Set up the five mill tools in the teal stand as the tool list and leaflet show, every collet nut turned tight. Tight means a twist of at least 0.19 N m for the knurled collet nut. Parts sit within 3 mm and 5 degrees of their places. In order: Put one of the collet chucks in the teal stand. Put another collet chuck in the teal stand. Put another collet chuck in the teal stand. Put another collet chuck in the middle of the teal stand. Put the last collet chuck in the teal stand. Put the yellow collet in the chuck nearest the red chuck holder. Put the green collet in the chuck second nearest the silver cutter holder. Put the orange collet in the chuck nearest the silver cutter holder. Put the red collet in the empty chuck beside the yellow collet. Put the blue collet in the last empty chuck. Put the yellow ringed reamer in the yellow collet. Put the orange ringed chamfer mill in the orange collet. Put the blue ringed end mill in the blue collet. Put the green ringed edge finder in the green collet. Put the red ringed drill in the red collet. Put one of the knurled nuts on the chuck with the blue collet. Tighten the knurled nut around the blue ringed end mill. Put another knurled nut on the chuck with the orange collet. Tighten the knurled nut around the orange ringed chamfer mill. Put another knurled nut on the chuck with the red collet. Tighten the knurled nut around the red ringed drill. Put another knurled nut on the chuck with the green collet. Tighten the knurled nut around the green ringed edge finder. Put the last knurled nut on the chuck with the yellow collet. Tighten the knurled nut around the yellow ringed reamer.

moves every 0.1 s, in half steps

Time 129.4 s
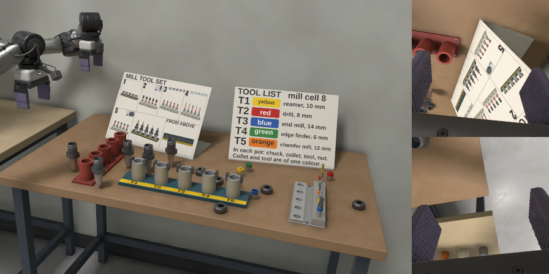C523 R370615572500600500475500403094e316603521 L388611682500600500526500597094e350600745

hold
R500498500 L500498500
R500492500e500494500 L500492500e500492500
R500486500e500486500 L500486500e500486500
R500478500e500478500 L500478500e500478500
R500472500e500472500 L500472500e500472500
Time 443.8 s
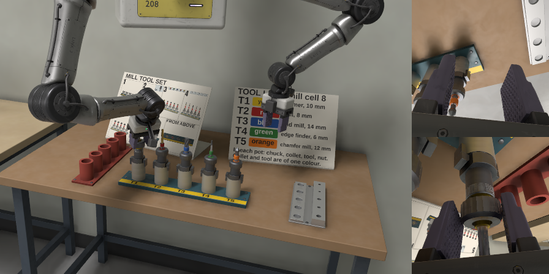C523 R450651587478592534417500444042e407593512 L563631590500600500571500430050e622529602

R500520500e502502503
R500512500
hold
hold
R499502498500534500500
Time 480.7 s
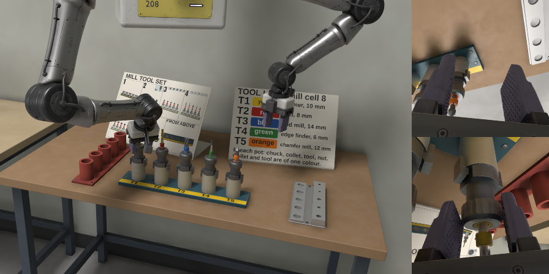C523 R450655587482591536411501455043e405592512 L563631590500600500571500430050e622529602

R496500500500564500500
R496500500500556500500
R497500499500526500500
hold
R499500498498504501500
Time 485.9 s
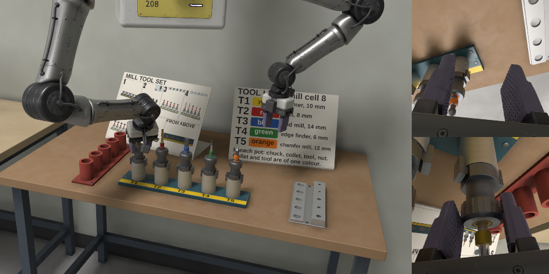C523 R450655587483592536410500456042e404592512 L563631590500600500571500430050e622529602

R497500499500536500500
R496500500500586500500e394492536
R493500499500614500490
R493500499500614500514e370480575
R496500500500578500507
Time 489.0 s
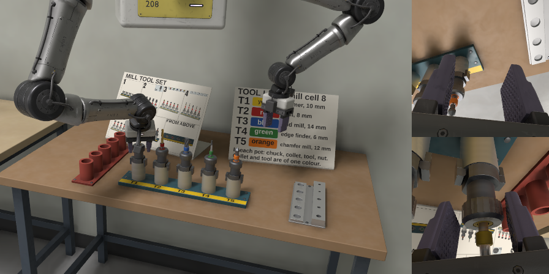C523 R450655588487591538406501467050e400592513 L563631590500600500571500430050e622529603

R501500497498470501500
R493500499501536502500
R494500501501586502500e391490538
R492500502500614500500
R493500499500614500508e368480576
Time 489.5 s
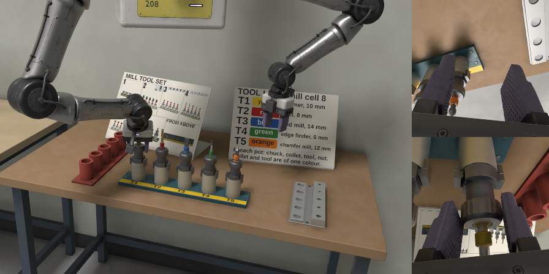C523 R449655587496591541400500491043e387591519 L563631590500600500571500430050e622529603

R496500500500578500500
R499500498500528500500
R503500498497466499500e538506470
R506500499499414498500
R511500499500386500500e637518425
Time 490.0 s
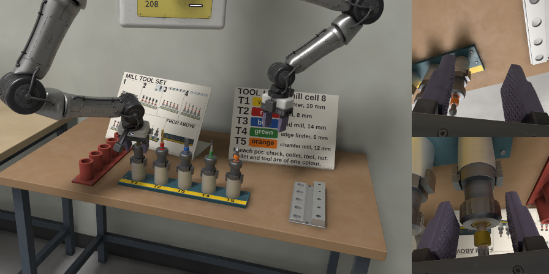C523 R448655588507592540401501517050e386591520 L563631590500600500571500430050e622529603

R507500501501386502484e644514438
R504500500499422503500
R499500498498472501500
R494498501500536500500
R493500499502586499500e392490536
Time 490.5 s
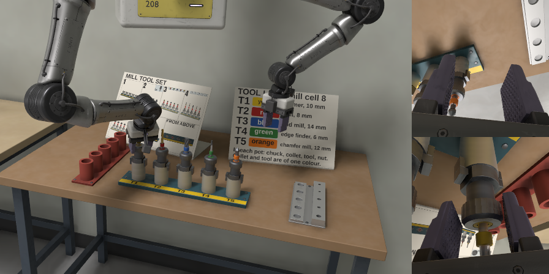C523 R450655587483592536410500457045e401592513 L563631590500600500571500430050e622529603

R492500502502612499500
R494500501500614500508e369480578
R495500503500578500500
R498502501499528498500
R502502499499466498500e538508470
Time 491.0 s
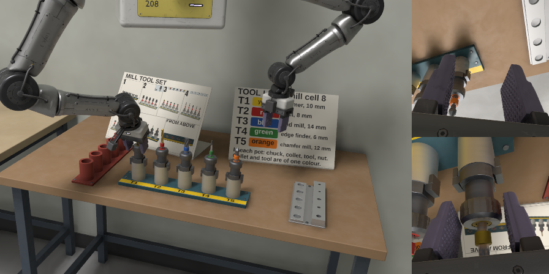C523 R448655588514591538406500534046e377589526 L563631590500600500571500430050e622529602

R508500498500416500500
R512500498500386500500e637518425
R508498502500386500484e645514439
R503500501499422503500
R499500498499472503500
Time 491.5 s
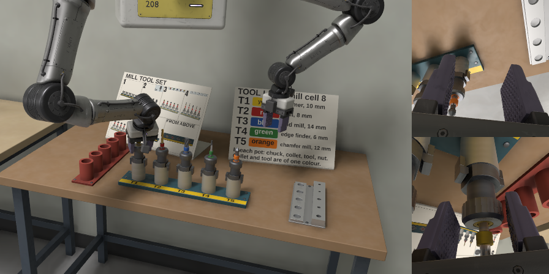C523 R450655587483592536410501456050e405592512 L564631590500600500571500430050e622529603

R496500500501536502500
R495500498500586500500e390490537
R492500502501614497500
R494500501499614498508e367480577
R496500500500576500500
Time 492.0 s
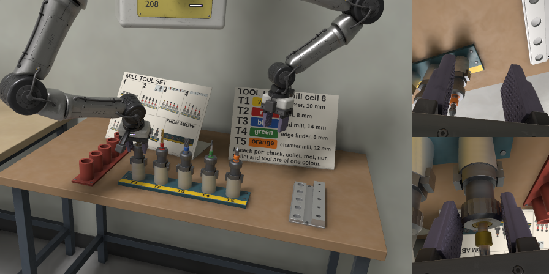C523 R449655587506591540401501513042e381590523 L563631590500600500571500430050e622529602

R499500498500528500500
R502500499500466500500
R504500500500416500500e598516434
R507500501500388500500
R507500501500386500490e645514439
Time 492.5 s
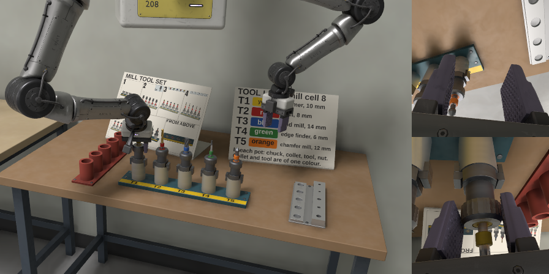C523 R449655587495591540401500486041e393591515 L563631590500600500571500430050e622529603

R505500502500422500490
R502500499500470500485
R494500501500536500500
R493500499500588500500e391492538
R492500502500614500500
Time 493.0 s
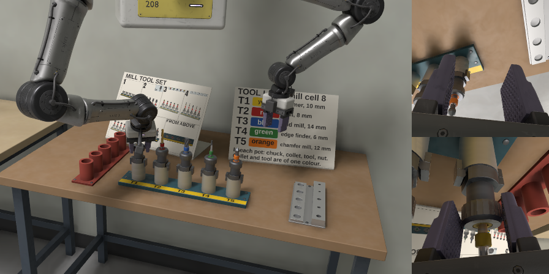C523 R449655587493591540402500481042e395592515 L563631590500600500571500430050e622529603

R494500501500614500508e369480578
R496500500500576500500
R499500498499526498500
R506500499499464498500e541508470
R507500501500414500500
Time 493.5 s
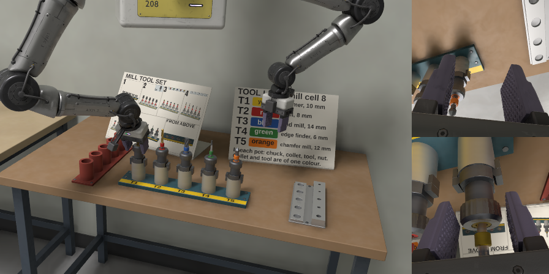C523 R448655587513591538405500532050e380589523 L563631590500600500571500430050e622529602

R511500499500386500500e638518423
R507500501500386500484e644514438
R503500501500422500500
R500498500501472502500e520506503
R496498500501536502500
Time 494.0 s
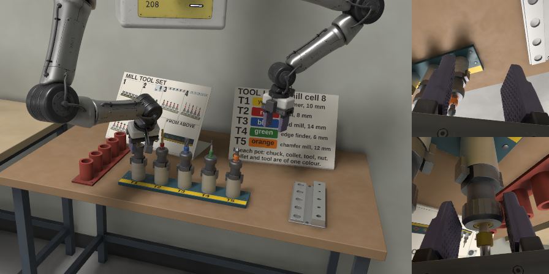C523 R450655587482592536411501454046e405593512 L564630590500600500571500430050e622529603

R493500499500588500500
R492500502500616500500
R494500501500614500508
R496500500500578500500e419482559
R497500499500528500500
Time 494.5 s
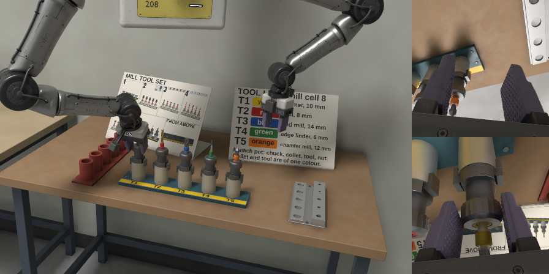C523 R448655587512591539404501529042e376589528 L563631590500600500571500430050e622529603

R503500498498466501500
R509500500498416501500e595520435
R511500499500388500500e633522423
R508500498500384500484e638516436
R503500501501422502500e595508465
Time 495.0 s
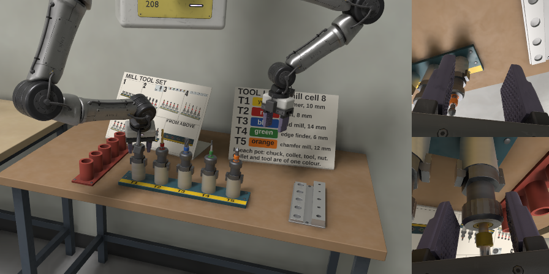C523 R450655587487592538406501466050e398593515 L563631590500600500571500430050e622529603

R500500500501470502500
R495500498501528502500
R495498498500564500500
R494498501500554500500
R498500501500528500500e469496510
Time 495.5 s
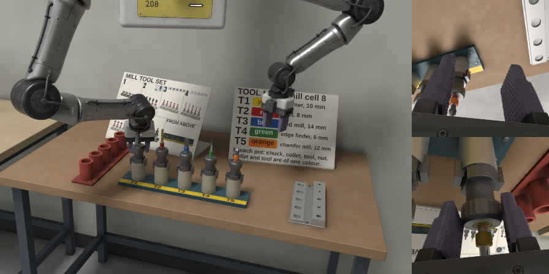C523 R449655587493591540402500482042e392592518 L563631590500600500571500430050e622529602

hold
hold
R499500498499502498490
hold
hold
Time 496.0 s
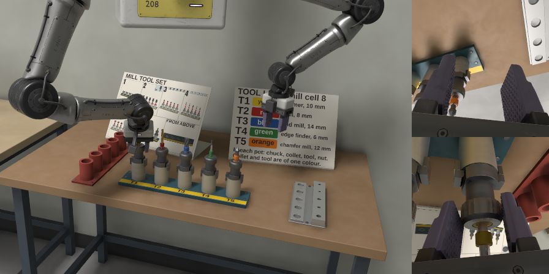C523 R449655587494591540401500485042e391592518 L563631590500600500571500430050e622529603

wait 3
R499498498500502500514
R500498500500496500508
R502498499500468500500
R503498501500442500490e574506472
R506498499500452500482
R502500499500484500500
